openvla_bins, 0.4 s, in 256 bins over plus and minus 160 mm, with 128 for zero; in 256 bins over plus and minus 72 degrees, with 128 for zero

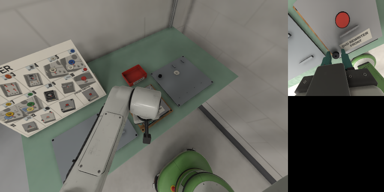R 6 116 486, -1 44 90, 98 -19 10, 34. Base. Head -34 64. Camera 541, 0 -44 -90

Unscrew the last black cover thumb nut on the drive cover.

128 128 128 128 149 170 93 128 128 128 128 128
